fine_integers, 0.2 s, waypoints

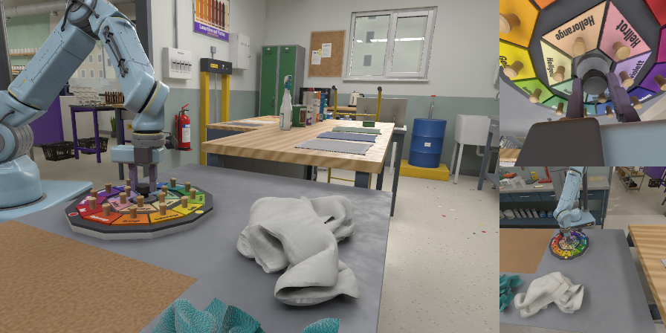R 503 -150 58, 0 0 -100, -100 4 0, 31. Base. Camera 734 -825 268, -2 97 -23, 100 3 3
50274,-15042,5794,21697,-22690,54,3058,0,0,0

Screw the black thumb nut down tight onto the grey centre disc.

50118,-15206,5695,19721,-24424,51,2464,1,-9,-4
